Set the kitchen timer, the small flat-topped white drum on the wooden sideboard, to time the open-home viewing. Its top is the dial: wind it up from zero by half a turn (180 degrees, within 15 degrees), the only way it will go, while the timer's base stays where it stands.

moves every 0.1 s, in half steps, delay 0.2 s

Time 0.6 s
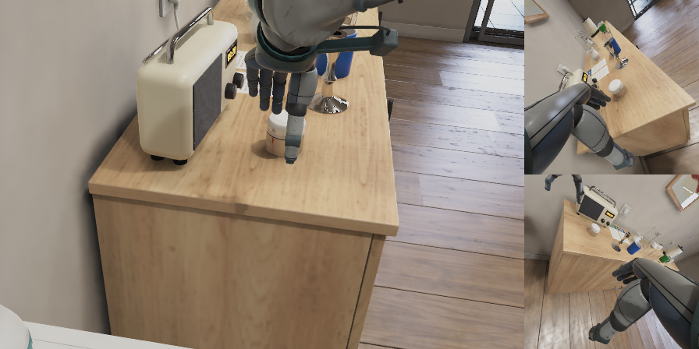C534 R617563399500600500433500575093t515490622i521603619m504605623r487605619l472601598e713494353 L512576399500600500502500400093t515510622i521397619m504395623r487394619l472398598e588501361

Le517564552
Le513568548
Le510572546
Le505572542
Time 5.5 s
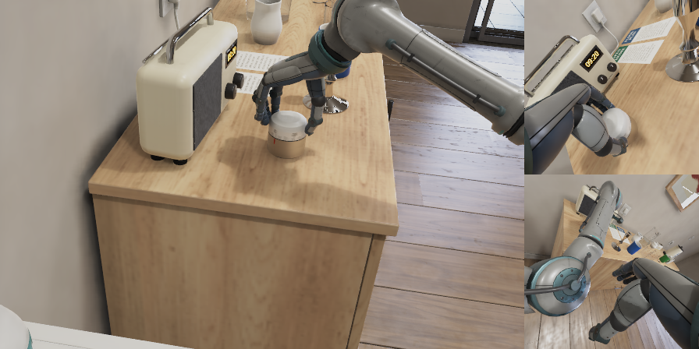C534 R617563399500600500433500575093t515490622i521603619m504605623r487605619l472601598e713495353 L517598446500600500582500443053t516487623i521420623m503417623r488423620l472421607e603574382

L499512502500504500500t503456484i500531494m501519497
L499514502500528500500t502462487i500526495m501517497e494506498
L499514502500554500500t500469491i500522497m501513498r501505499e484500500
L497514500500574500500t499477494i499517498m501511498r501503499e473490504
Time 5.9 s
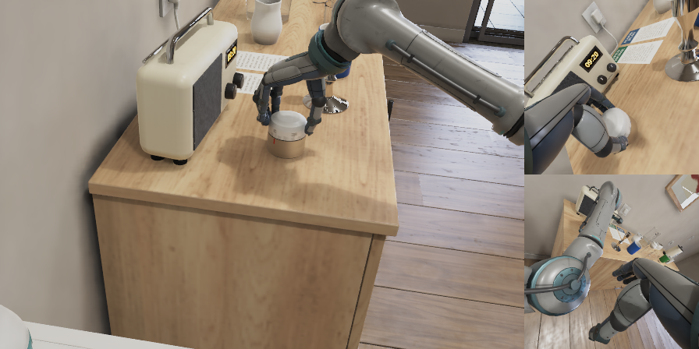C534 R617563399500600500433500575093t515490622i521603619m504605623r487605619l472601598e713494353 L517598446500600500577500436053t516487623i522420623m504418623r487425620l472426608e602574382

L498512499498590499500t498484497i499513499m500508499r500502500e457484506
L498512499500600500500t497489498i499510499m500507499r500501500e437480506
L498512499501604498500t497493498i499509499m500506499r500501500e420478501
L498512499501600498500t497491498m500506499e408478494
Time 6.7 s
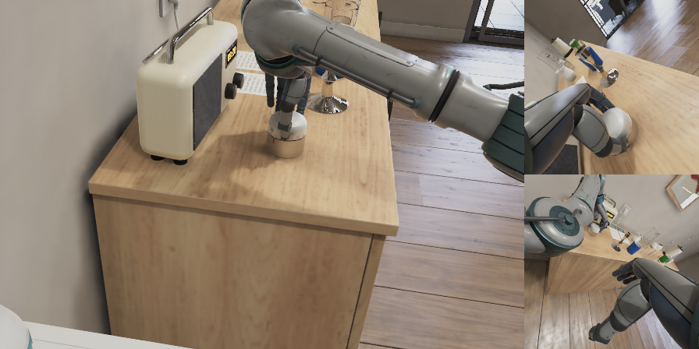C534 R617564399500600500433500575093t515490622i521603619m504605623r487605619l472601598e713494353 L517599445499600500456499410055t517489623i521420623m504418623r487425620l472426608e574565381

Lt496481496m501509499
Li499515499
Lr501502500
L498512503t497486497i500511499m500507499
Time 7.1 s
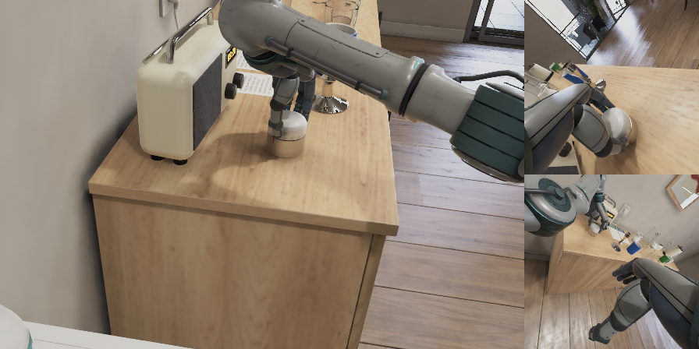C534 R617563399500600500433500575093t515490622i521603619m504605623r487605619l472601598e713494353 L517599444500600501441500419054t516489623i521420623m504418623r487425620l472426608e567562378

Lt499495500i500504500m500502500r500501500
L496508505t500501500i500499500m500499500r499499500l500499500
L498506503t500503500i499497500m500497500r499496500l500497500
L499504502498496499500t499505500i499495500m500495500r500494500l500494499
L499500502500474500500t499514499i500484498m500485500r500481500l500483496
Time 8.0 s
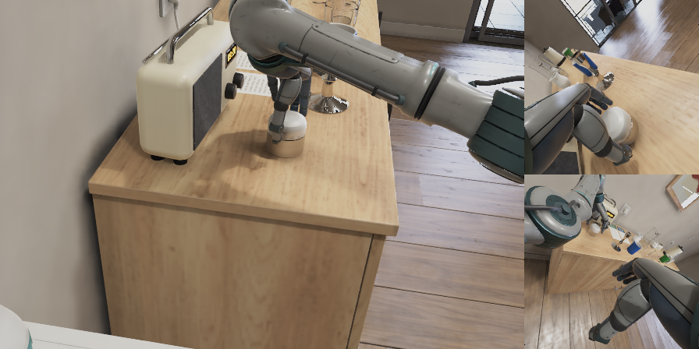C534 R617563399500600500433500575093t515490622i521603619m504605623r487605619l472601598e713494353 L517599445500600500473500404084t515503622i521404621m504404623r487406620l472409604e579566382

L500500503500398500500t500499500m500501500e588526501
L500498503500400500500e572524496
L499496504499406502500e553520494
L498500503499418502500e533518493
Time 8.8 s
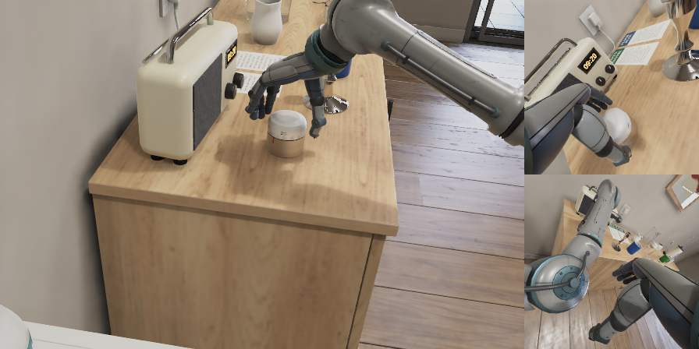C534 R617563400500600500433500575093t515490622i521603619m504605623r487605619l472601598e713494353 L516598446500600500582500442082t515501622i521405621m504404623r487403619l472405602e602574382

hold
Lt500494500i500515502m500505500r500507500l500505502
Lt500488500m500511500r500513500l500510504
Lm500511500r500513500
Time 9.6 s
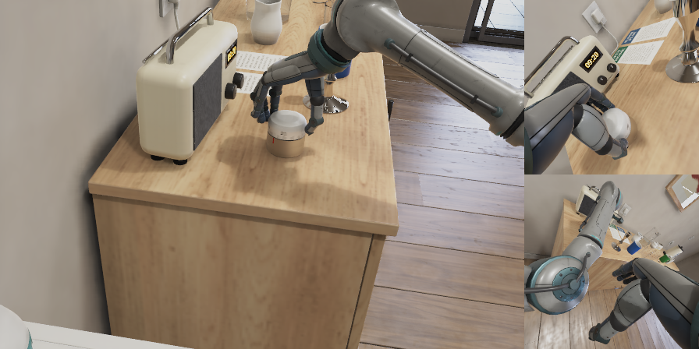C534 R617564399500600500433500575093t515490622i521603619m504605623r487605619l472601598e713494353 L516598446500600500582500443057t515490622i521418623m504416624r487420619l472416606e602574382

Lt502468492i499520498m500511497
Lt504453484i499528496m500516496
L499502502m500516496
L499504502t504454482i499531494m501521496r500505500l500505501
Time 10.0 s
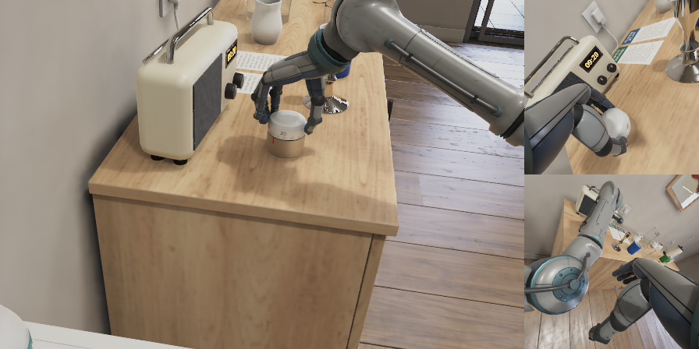C534 R617564399500600500433500575093t515490622i521603619m504605623r487605619l472601598e713494353 L517598446500600500582500443053t516487622i521419623m504417623r487421619l472420607e602574382

L498508499m501522495
L500512497500504500500t503456483r501507499
L501512498500526500500t502460486i500528495m501520496l500501500
L501512498498554499500t500466489i500524496m501517497r501505499
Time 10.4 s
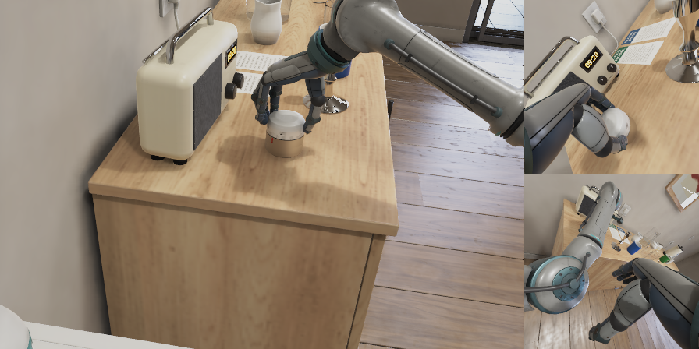C534 R617563399500600500433500575093t515490622i521603619m504605623r487605619l472601598e713494353 L516599446500600500581500442053t517486622i521419623m504417623r487423619l472425608e602574382

L501512498498576499500t499471492i500520498m501514498r500504500e476490504
L502512497500590500500t499477494i499517498m500512498r500503500e459488506
L502512497501598498500t498483496i499514499m500511499r500502500e441482504
L500512497501602498500t498487497i500512499m500510499e420480501
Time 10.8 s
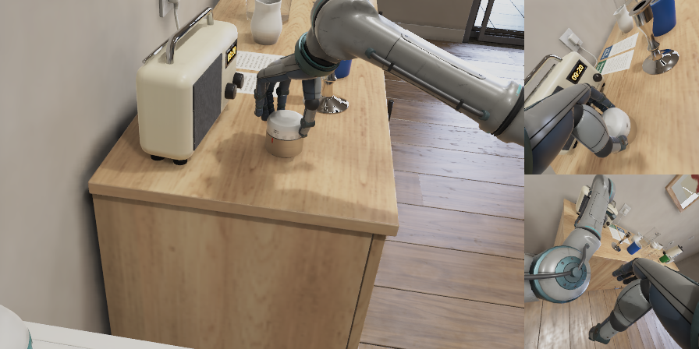C534 R617563399500600500433500575093t515490622i521603619m504605623r487605619l472601598e713494353 L517599446499600499541500409053t516486623i521419623m504416623r487423620l472425608e597571383

L498514499501602498500t498488498i500511500r501502500e408480494
L498514499498596499500t498484497i500513499m501511498e402478486
L498514499500584497500t498480496i499514499m501511498e407478479
L497514498501566498500t499473493i499516498m501512498r500503500
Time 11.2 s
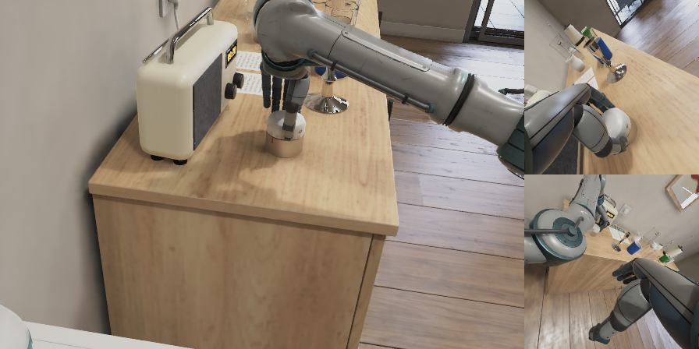C534 R617563399500600500433500575093t515490622i521603619m504605623r487605619l472601598e713494353 L517599445499600500469499405054t516488623i521420623m504418623r487423620l472425608e578566382

L498514499501540498500
Lt499474494
Lt499476494i500515498
hold
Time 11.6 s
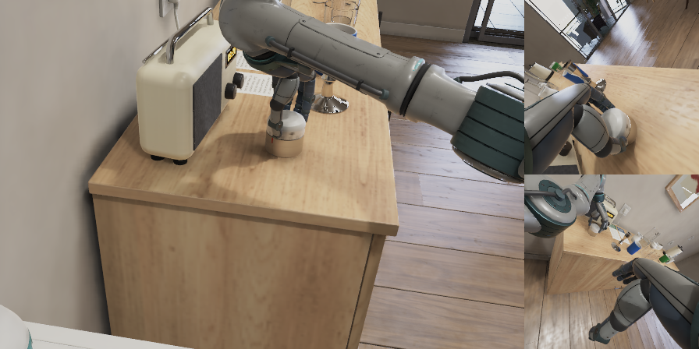C534 R617563399500600500433500575093t515490622i521603619m504605623r487605619l472601598e713495353 L517599444500600500441500419053t516488623i521420623m504418623r487424620l472425608e567563378

Lt499483497i500511500m500509499
L499512502t500494499i499504500m500503499r500501500
L499510502t500501500i499499500m500499500r500499500l500499500
L499508502t500503500i500497500m500497500r500497500l500497499
L499502502t499505500i500495500m500495500r500495500l500494499
L500480503t499516499i500484498m500483500r500482499l500484495
L502452504t499523498i500479496m500480500r500477500l500480493
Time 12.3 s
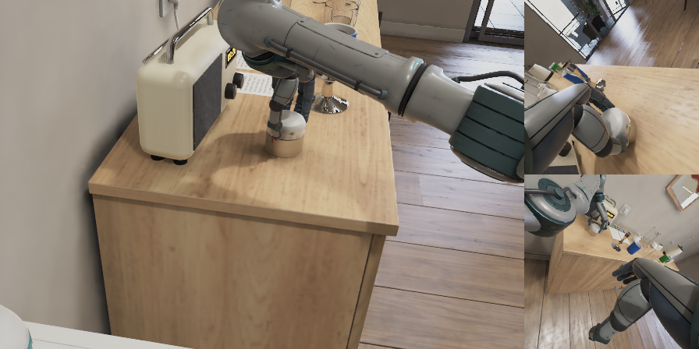C534 R617564399500600500433500575093t515490622i521603619m504605623r487605619l472601598e713495353 L517599444500600500441500420059t516490623i521417623m504415623r487422620l472423607e567563378

L503428500t500517499i500484496
L503416490t500507499m500493499r501491500l500490495
L512420469l499495498
L524432450r500497500l499496498e549488519
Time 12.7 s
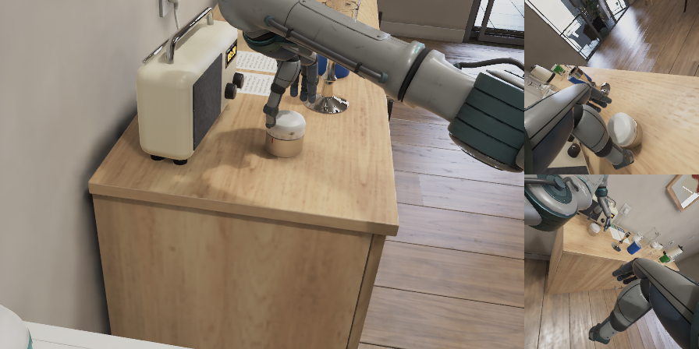C534 R617563399500600500433500575093t515490622i521603619m504605623r487605619l472601598e713495353 L517588445500600500441500420093t515511622i521397619m504395623r487399620l472403601e567556379

Re499494502 L538456436t500499500r500497499e580472525
L546478426e598444521
L541494438e581440511
L529498457r500499500e550448501
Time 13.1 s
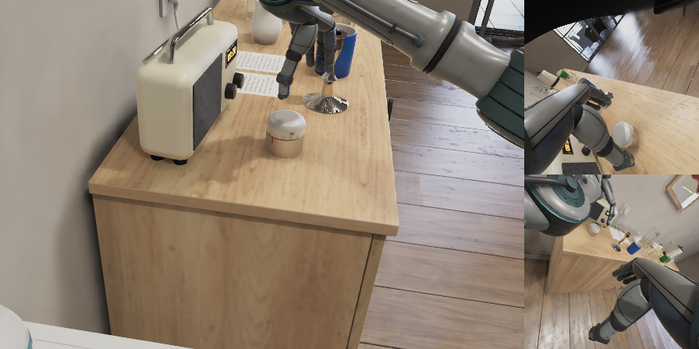C534 R616564400500600500433500575093t515490622i521603619m504605623r487605619l472601598e713494353 L523575433499600502441501419093t515510621i521397619m504395623r488395620l471398598e583550383

L512502479e521470499
L503504492
L500502500
hold
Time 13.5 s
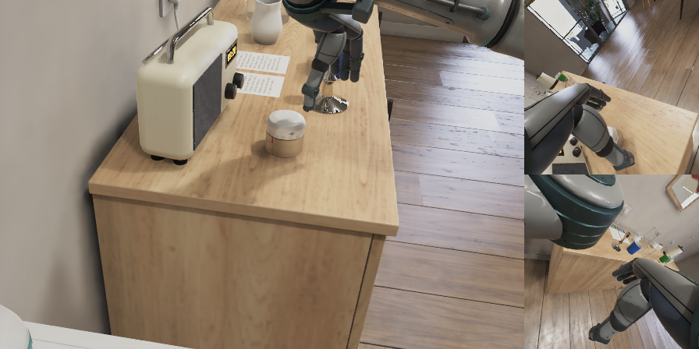C534 R617563399500600500433500575093t515490622i521603619m504605623r487605619l472601598e713494353 L528574425500600501441501419093t515510622i521397619m504395623r488394619l471398598e589543384

hold
hold
hold
hold
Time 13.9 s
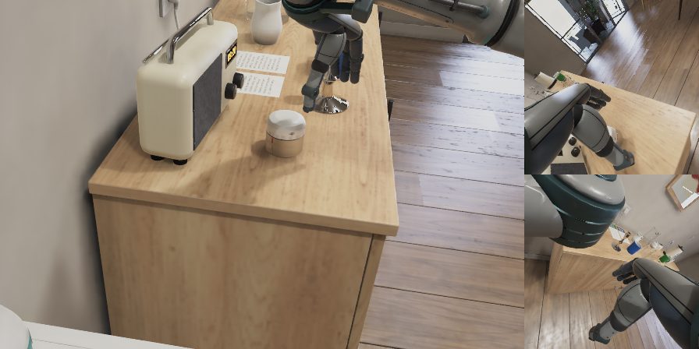C534 R617563399500600500433500575093t515490622i521603619m504605623r487605619l472601598e713494353 L528574425500600500441500420093t515510622i521397619m504395623r488394619l471398598e589543384

hold
hold
hold
hold
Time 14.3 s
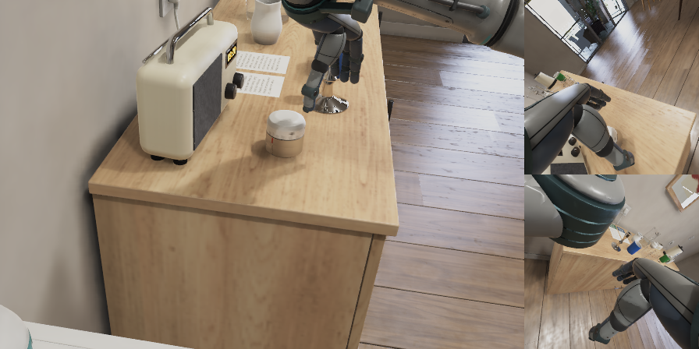C534 R617564399500600500433500575093t515490622i521603619m504605623r487605619l472601598e713494353 L528574425500600500441500420093t515510622i521397619m504395623r488394619l471398598e589543384

hold
hold
hold
hold
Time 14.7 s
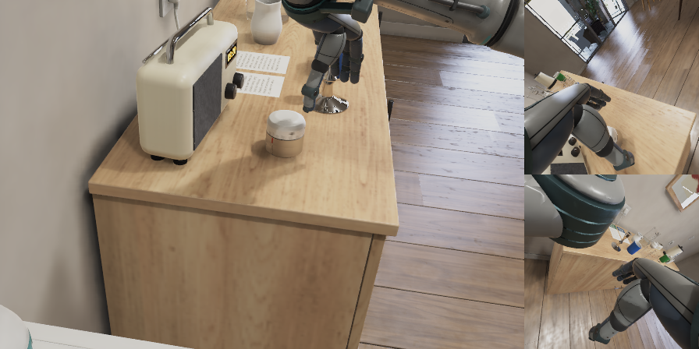C534 R617563399500600500433500575093t515490622i521603619m504605623r487605619l472601598e713494353 L528574425500600500441500420093t515510622i521397619m504395623r488394619l471398598e589543384

done
